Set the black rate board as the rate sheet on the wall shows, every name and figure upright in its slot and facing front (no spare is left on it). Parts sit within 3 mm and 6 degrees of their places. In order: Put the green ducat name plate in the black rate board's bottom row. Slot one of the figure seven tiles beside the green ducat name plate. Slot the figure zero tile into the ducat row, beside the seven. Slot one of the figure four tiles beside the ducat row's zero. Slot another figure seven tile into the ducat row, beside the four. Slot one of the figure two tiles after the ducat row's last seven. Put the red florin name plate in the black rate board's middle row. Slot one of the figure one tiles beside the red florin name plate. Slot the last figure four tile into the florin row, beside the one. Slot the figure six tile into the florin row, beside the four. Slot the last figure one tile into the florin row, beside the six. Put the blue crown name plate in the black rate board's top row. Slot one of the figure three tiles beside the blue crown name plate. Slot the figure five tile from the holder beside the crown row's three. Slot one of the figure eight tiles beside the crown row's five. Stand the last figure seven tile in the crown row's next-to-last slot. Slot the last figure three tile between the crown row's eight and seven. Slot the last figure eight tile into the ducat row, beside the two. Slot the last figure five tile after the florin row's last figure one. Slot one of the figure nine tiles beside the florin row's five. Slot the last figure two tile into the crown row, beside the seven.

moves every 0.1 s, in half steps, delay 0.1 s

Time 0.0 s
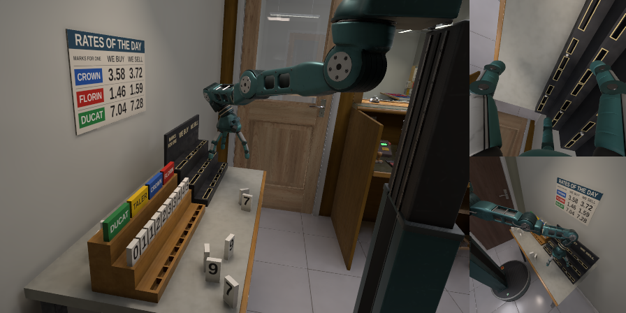C518 R499591540500600500404500528148t500416653i573542653m427542653e519518492

hold
R500496500
R500486500e500486500
R500470500e500470500
R500456500e500456500
R502446499e499448502
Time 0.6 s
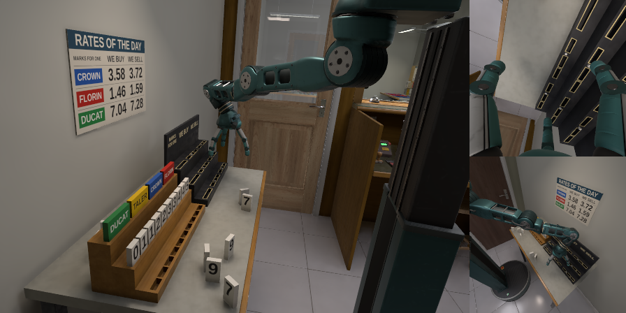C518 R499586540500600500404500528148t500416653i573542653m427542653e519515492

R501444498e499444502
R501448498e500448500
R500452500e500452500
R500452500e500454500
R500454500e500454500
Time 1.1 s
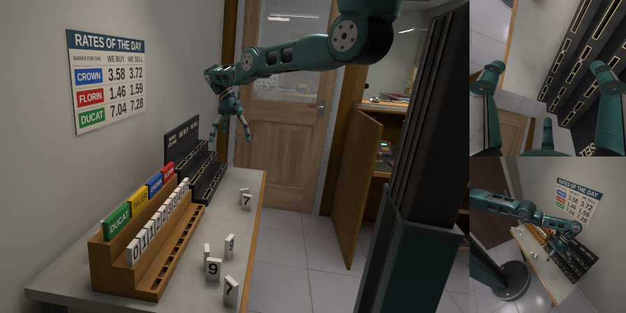C518 R499573540500600500404500528148t500416653i573542653m427542653e519501492

R501454498e500454500
R501454498e500452500
R499456498e500456500
R500464500e501464498
R500478500
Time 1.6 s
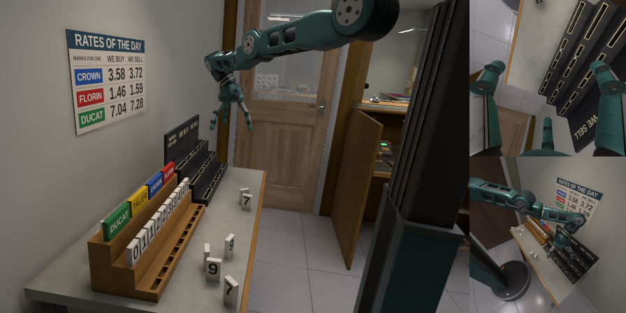C518 R499561540500600500404500528148t500416653i573542653m427542653e519489492

hold
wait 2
R500498500
hold
E502496
E511480
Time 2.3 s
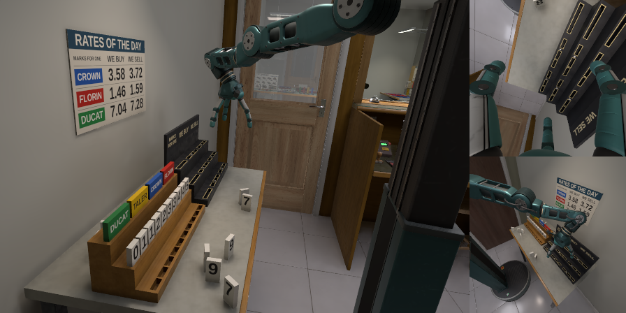C518 R499559540500600500404500528148t500416653i573542653m427542653e519487492

E521462
E525455
E519466
hold
hold
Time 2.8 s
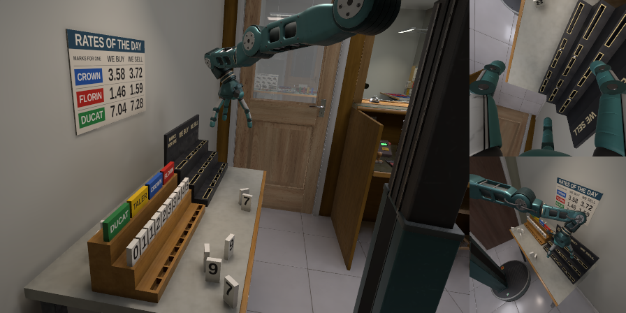C518 R499559540500600500404500528148t500416653i573542653m427542653e519486492

hold
hold
hold
hold
R493504497498488500500t500503500i497498500m503498500
R485512495498474502500t500509500i493496500m507496500e492524489
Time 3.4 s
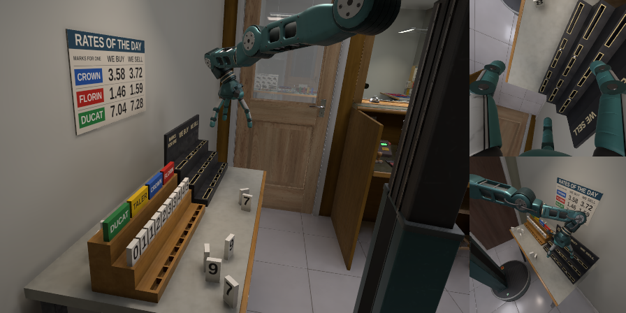C518 R499559540500600500404500527148t500416653i573542653m427542653e519486492

R469522490496452503500t500512500i490494500m510494500e488540478
R459526488495434505500t500510500i491495500m509495500
R460522483495436505500t500507500i491495500m509495500
R470516479497450505500t500505500i491495500m509495500
R477514476499456504500t500505500i491495500m509495500
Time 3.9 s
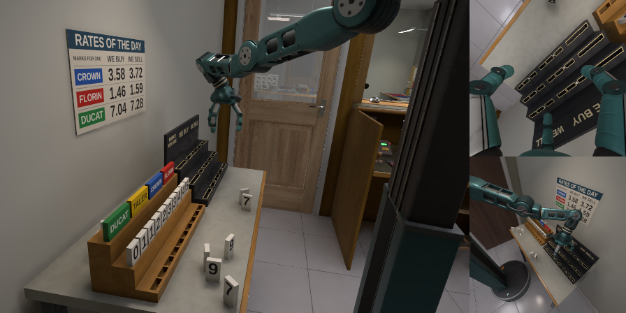C518 R491564537498600495402497481120t500431653i559534653m441534653e516497486

R479514474499458506500t500506500i491495500m509495500
R481514467501456506500t500507500i490495500m510495500
R484514450502454508500t500508500i490494500m510494500
R487516435503450507500t500508500i490494500m510494500
R490514427504450509500t500508500i490494500m510494500
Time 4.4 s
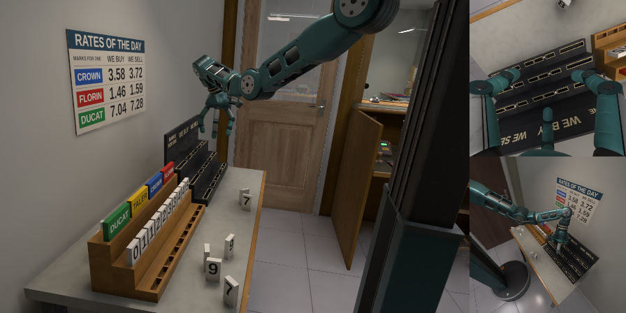C518 R486568527495600494417492444091t500441653i544526653m456526653e518516475

R493508412507448513500t500508500i490494500m510494500
R496504393509448515500t500508500i489494500m511494500
R496504376509450515500t500511500i489494500m511494500
R494506365507452517500t500512500i489493500m511493500
R493506359507454517500t500512500i495497500m505497500
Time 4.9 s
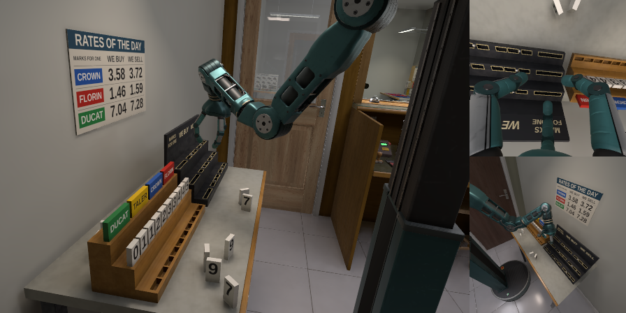C518 R484570500486599497452490413058t500456653i529517653m471517653e529539453

R493502359505458515500t500513499i494497499m506497499
R495500356502462512500t500513499
R497502356502464512500t500502499i495497498m505497498
R501502355502464512500t500503498i491495497m509495497
R505498358500466510500t500504500i500500501m500500501
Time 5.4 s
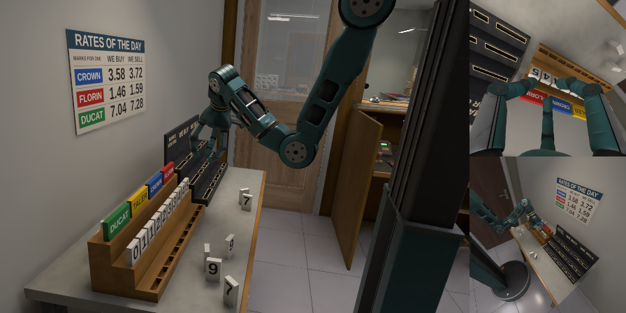C518 R483571463475597495488492401035t500470652i521512652m479512652e544550432

R505496358500466510500t500503500i499500500m501500500
R505496358500466510500t500505499i497498498m503498498
R505496358498466511500t500501501i503501501m498501501
R505494358498468509500t500501500i499500500m501500500
R503496359498468509500t500503499i496498499m504498499
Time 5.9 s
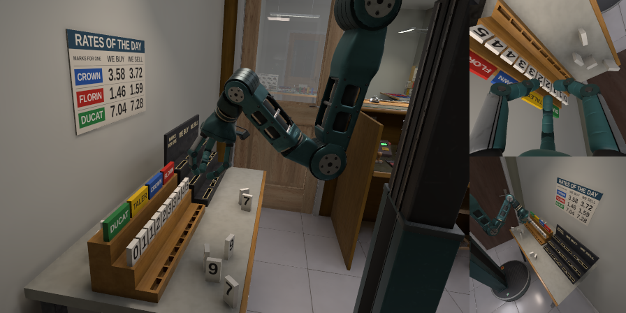C518 R485570426470595488519494402028t500475652i519511651m482511651e558553422

R500502362498468509500t500500501i503502501m497502501
R498506362498468509500t500499501
R499502358500470508500i505503502
R500498355500470508500
R500500355499472506500
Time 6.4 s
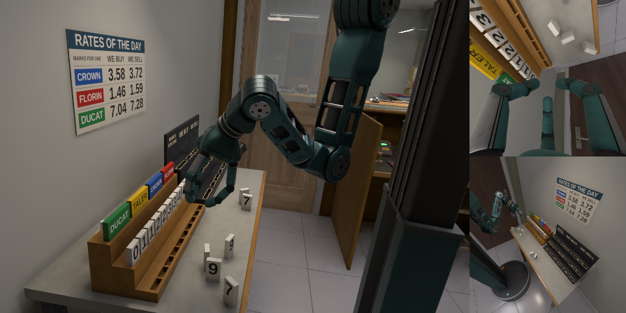C518 R486570390467593481546498411033t500475652i521512652m479512652e558553418

R500500355499474504500
R500496355500474502500
R502490355502476500500
R504486355504478497500
R507486356504482497500
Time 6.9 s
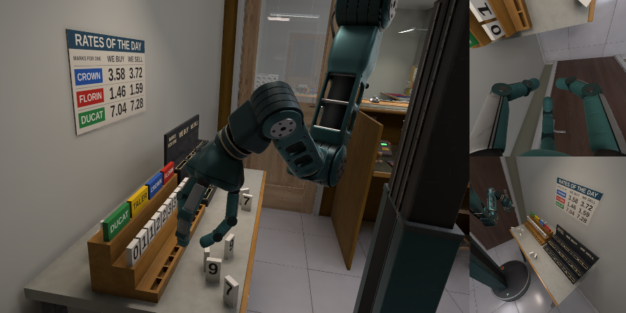C518 R487569353470592476565501424033t500475652i522512653m478512652e550549402

R509484356505484495500
R514482361507488493500
R520480370506492491500
R519482397506496491500
R515486430504498491500
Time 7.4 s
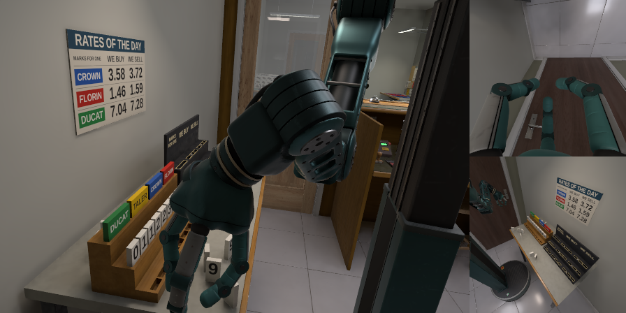C518 R491565318479596479574502432033t500475652i522512653m478512652e543536376

R509492462
R504496487500500498500
hold
hold
R500500500
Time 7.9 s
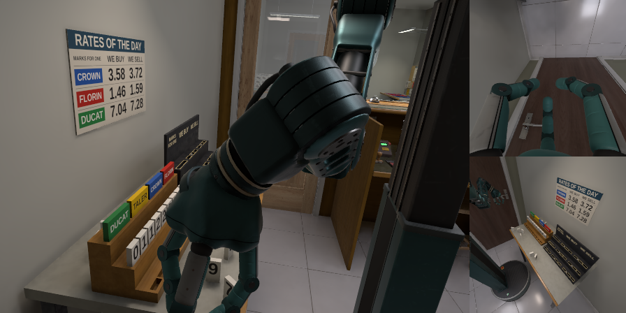C518 R493563311482596481574500433033t500475652i522512653m478512652e542528367

B500500497
B500500490
B500500480
B500500470
B500500460
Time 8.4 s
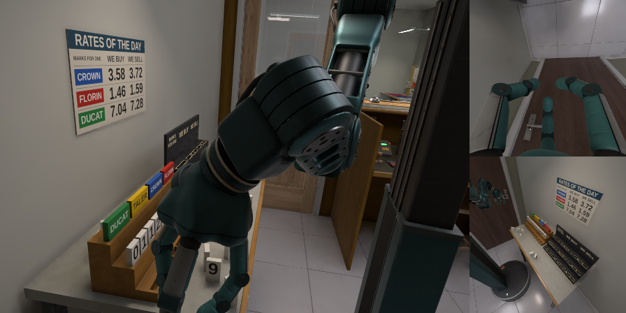C518 R489564314481596482571501430033t500475652i522512653m478512652e540528368

R499500502 B500500452
R499500502 B500500443
R499500503 B500500436
B500500430
R499500503 B500500425
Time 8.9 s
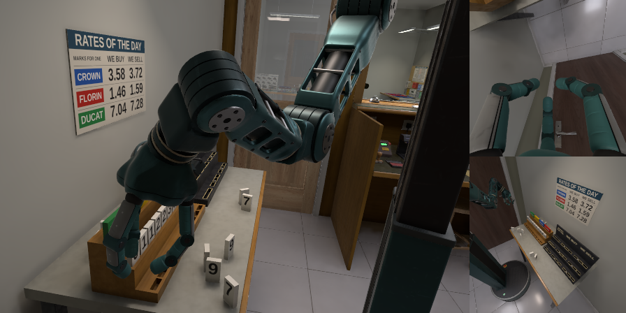C518 R470564335478596486556500417033t500475652i522512653m478512652e532528378

B500500421
B500500417
B500500416
B500500415
B500500416
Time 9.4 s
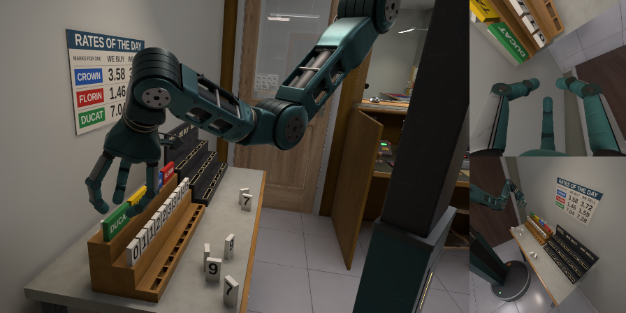C518 R451564373475596492530500405033t500475652i522512653m478512652e523528395

B500500418
B500500421
B500500425
B500500431
B500500438
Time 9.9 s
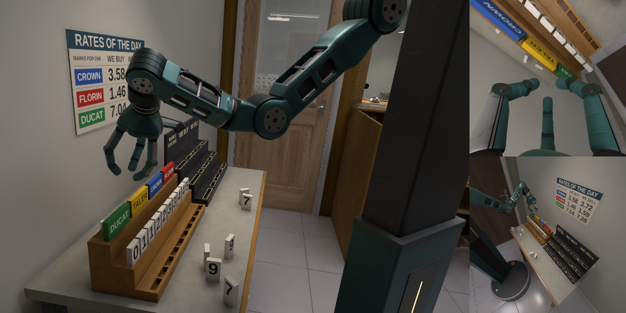C518 R444564413474596500501500400033t500475652i522512653m478512652e519528414

B500500446
R501498498 B500500453
B500500463
B500500472
R499500497 B500500482
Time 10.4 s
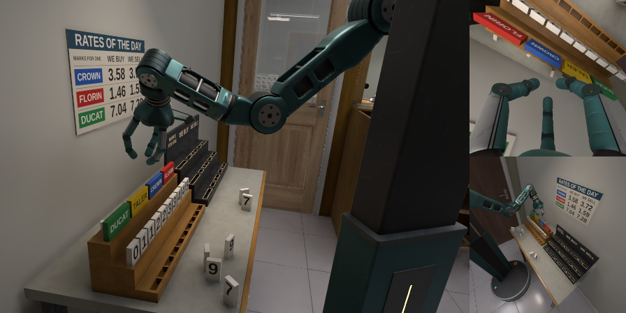C518 R446563437474596504484500401033t500475652i522512653m478512652e520528426

hold
B502500505
R501500498 B507500520
B513500536
R500502500 B518501549
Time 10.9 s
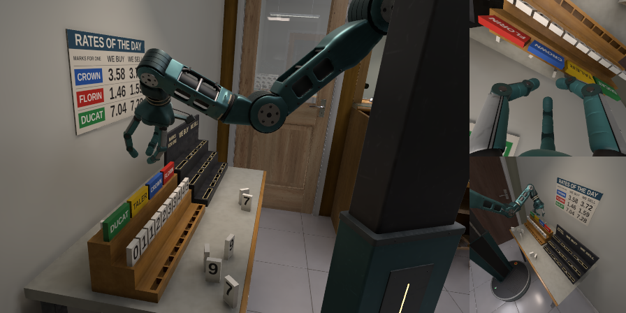C518 R445563437474596504485500401033t500475652i522512653m478512652e519528428

R497502501 B522501561
R497502501500498500500 B525502569
R498500499 B527502574
B529502576
B528502574
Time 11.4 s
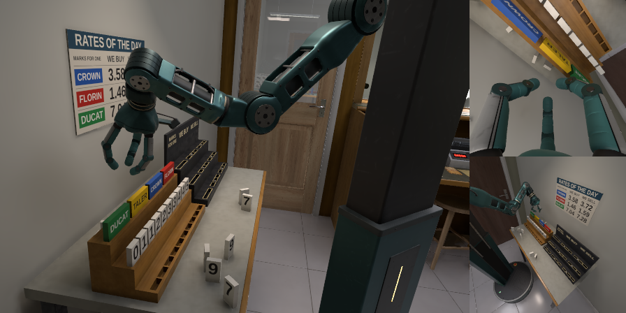C518 R440564414474596498510500400033t500475652i522512653m478512652e515528424

B526502570
B523501563
B520501552
B515501540
R500498500 B510500527
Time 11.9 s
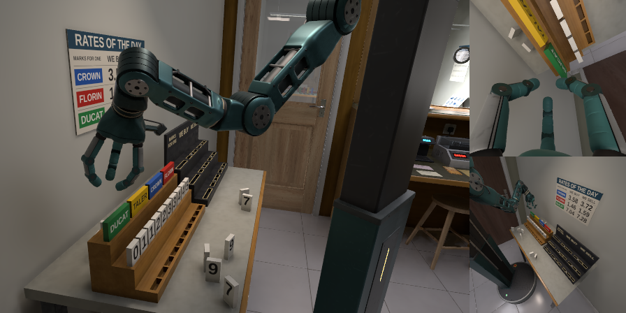C518 R439564393475596492532500405033t500475652i522512653m478512652e510528419

R501498502
R503498503500502500500
hold
hold
hold
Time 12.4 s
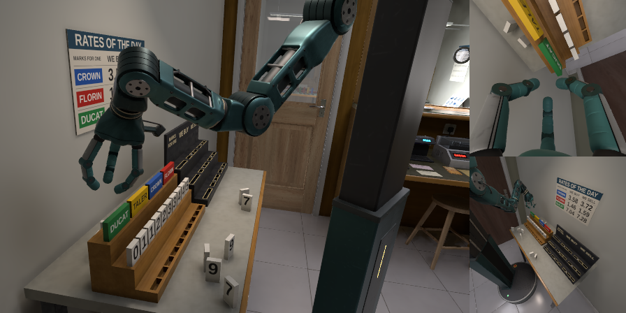C518 R440563390475596492534501406033t500475652i522512653m478512652e509528418

hold
R498512504502498496500
R496528508505498491500
R496550514511498481500
R497566518514500473500
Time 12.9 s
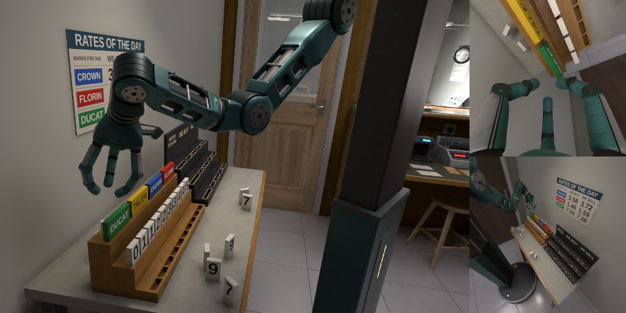C518 R439567391480598494535501406033t500475652i522512653m478512652e508528418

R497566515512500477500
R498556510506500488500
R501542504502500496500
R504532502
R504518499
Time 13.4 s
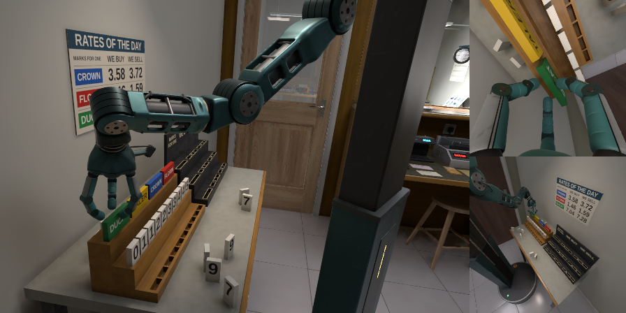C518 R439582394494600501535503406033t500475652i522512653m478512652e503522416

hold
hold
hold
Rt500505500i495497500m505497500
Rt500511500i490494500m510494500
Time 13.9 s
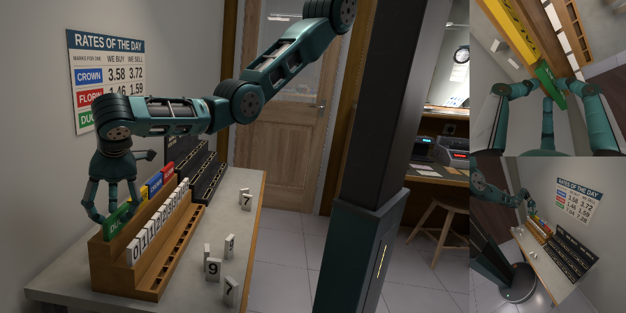C518 R440584394493600501535503406033t500475652i521512653m478512652e503522416

Rt500503499i496497498m504498498
Rt500508497i488493495m511494495
Rt500504500i499499499m503498500
Rt500504499i494496498m505497499
Rt500508496i486492493m512493494
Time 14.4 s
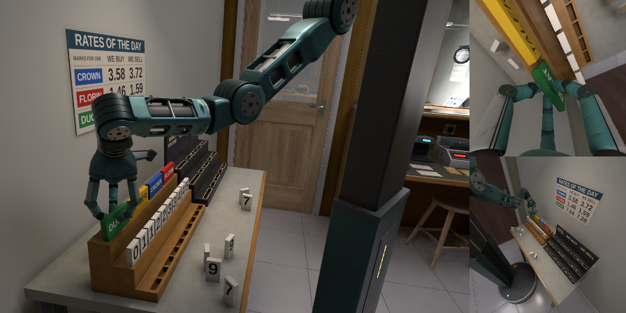C518 R440584394493600501535503406016t500485652i516509653m487508652e503522416

Rt500514492i478487486m519489487
Rm517490488
Rt500511494i477487486m516491489
R497492500m514492491
R497480500
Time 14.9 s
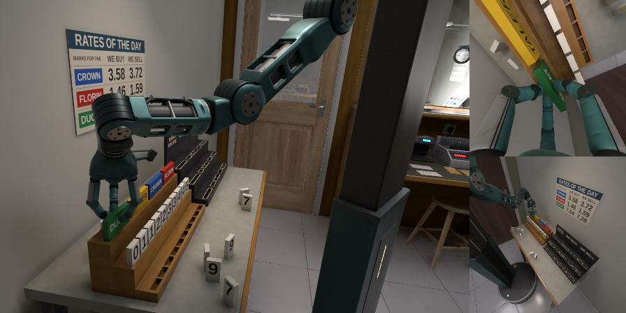C518 R440584394493600501535503407008t500491649i516509652m492504649e503522416

R497466500
R496456501
R491450505498496507500
R484450512496490514500
R488454530495486519500
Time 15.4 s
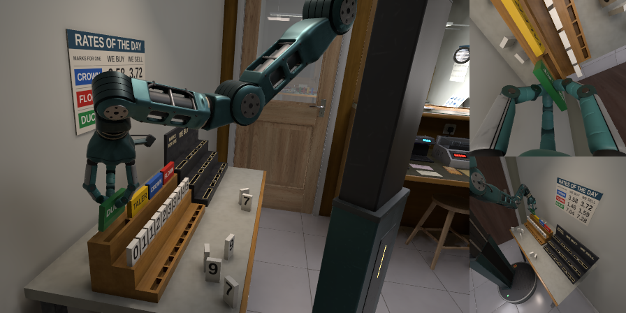C518 R438574395490600500537503407007t500491648i516509653m493504649e503522416

R496458552496484521500
R516468577503488516500
R540476598506494508500
R562484609508498501500
R572490616510500497500
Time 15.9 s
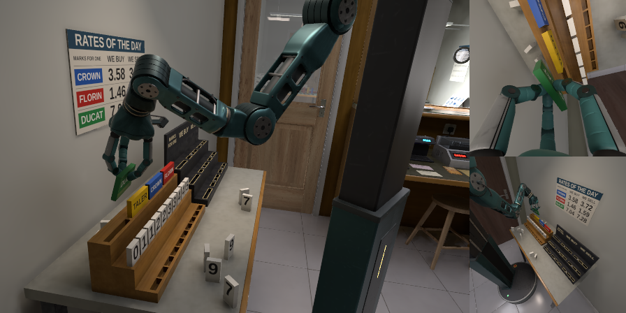C518 R442565413478597499545509411007t500492648i516509653m493504649e513536428

R574502618509502495500
R572516619508504494500
R566528621505506493500
R562534622502506493500
R560540623499506493500
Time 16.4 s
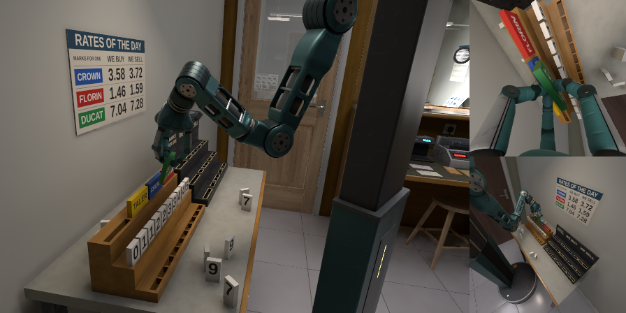C518 R460568444482598505543512411007t500492648i516509653m493504649e529548444

R561546621498506491500
R558552617498506491500
R553558611499506493500
R548560608498506494500
R545562607499506496500
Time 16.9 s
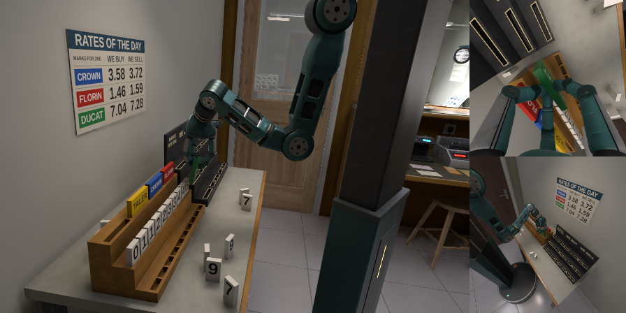C518 R476581475489599503540507408007t500492648i516509653m493504649e547553455

R538562602499506496500
R531568596499506496500
R520564576
R512556544500504500500
R505538516
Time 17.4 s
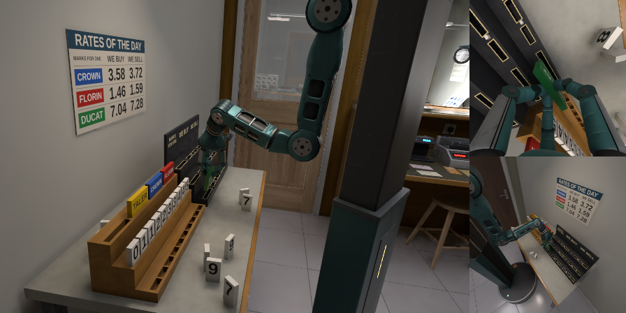C518 R484598498492600501536503407007t500492648i516509653m493504649e554554456

hold
R500502500
hold
hold
R495510504499502498500
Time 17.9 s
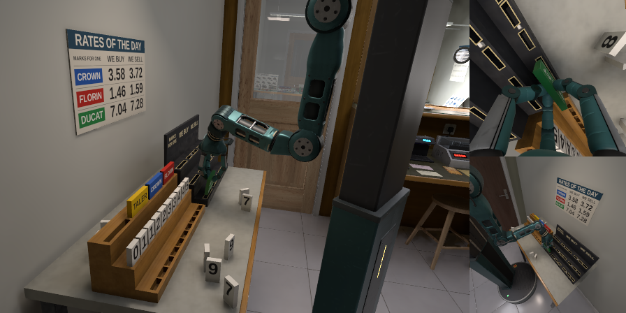C518 R485601499492600501535504406007t500492648i516509653m493504649e555554456

R493520508496502498500
R494522505
R496518501
R497516500
R500516500
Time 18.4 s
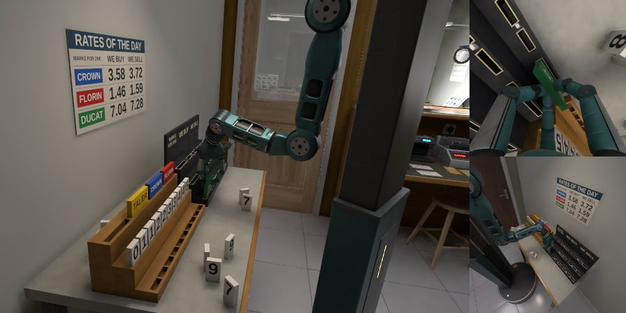C518 R483606500493600499534502406007t500492648i516509653m493504649e553554457

R500518500501500504500
R497518500502500506500
R497512500501500504500
hold
hold
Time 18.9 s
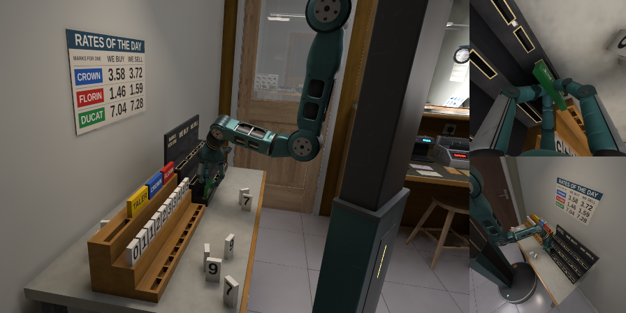C518 R483609500491600500534503406007t500492648i516509653m493504648e555554456

R498502501t500505497i479488487m510494493
R498500501t500496501i489494494m500500499
R498498501t500487504i501500499m489506503
R498494501t500484504i505503500m485508504
R498478501t500485504i506503500m485509504
R502462499498502501500t500493501
R504460486494510502500t500499500i502501500m497502500
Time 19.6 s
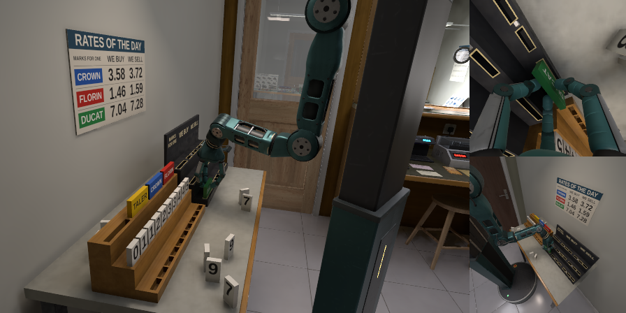C518 R483607500490600500534503406030t500476652i520512652m481511652e554554456

R508468468490520503500t500501500
R512476439481534505500m501499500
R520482410471548508500
R528490385463560512500
R536498372459568510500
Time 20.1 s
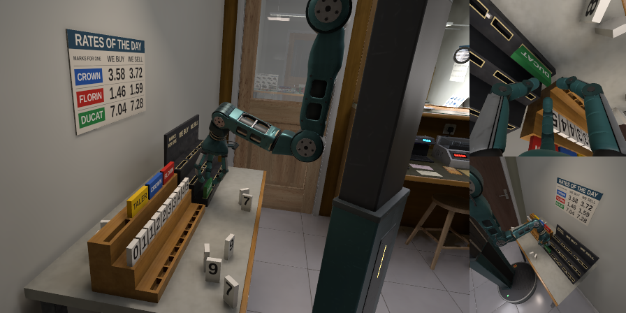C518 R485599488484598490511492401035t500475653i522513652m478513652e557554455

R533502369456570509500
R529502369455568511500
R529504369456568509500
R530506368457568507500
R527506368458568503500
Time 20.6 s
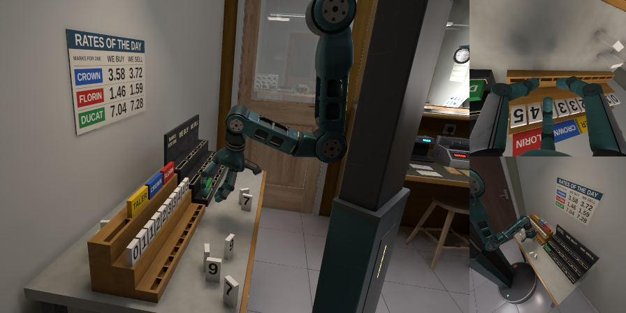C518 R492599454462588472457456421034t500475653i522513652m478513653e572552455

R525502368459566500500
R523500369463564492500
R526500369465564482500
R523500366470564473500
R522502362476564463500
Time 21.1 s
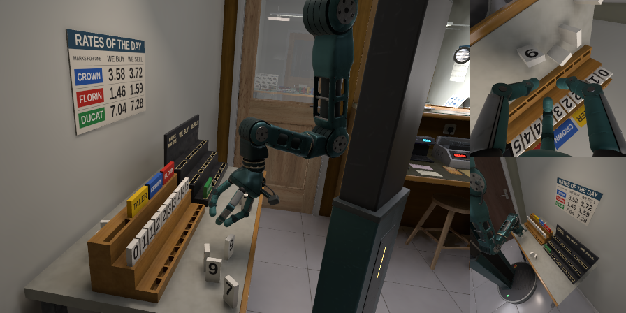C518 R499599420447580474423441476034t500475653i522513652m478513653e572552464

R521506363485562453500
R522512367493558444500
R517514387499546442500
R512514409503534446500
R507514441505522458500
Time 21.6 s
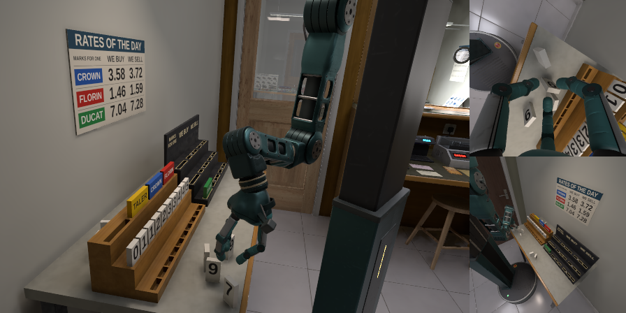C518 R505602388472596489407476527034t500475653i522513652m478513653e549553446

R504514466504512473500
R500510484502506486500
hold
hold
R500500500
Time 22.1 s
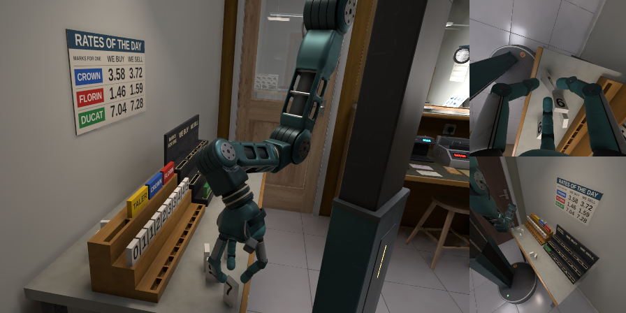C518 R506605379493600495407496537034t500475653i522513652m478513653e539550436

R500502500
R501516502
R505532503
R505534503
R502526503
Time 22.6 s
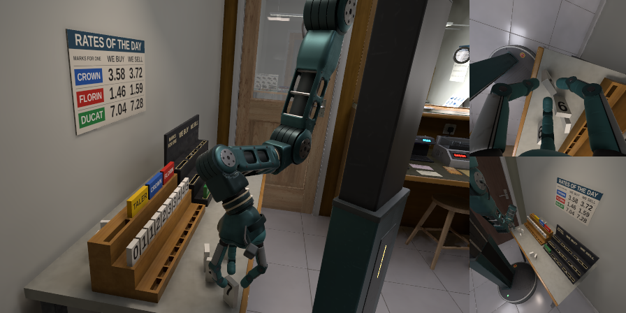C518 R507609379493600495407496537034t500475653i522513652m478513653e540550437

R501514502
hold
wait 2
Rt500505500i496498500m504498500
Rt500510500i491495500m509495500
Rt500512500i490494500m511494500
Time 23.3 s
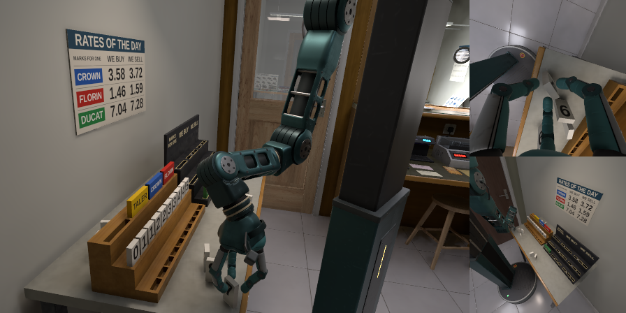C518 R507611380493600495407496537033t500476653i522512652m479512653e540550437

Rt500502499i498499499m502499499
Rt500504498i494497497m506497497
Rt500506496i490494494m508495495
R500494500t500508496i489493494m510495495
R500480500t500507497
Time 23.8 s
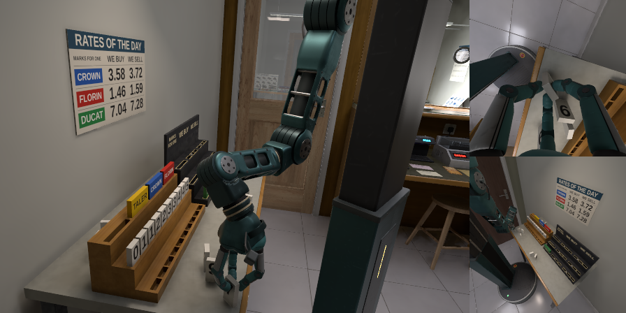C518 R507611380493600495407496537015t500485651i515509652m487507651e540550437

R495466504499498506500m508496496
R480460513498492520500
R463460530498486535500
R439460552497480551500
R425456570500474561500
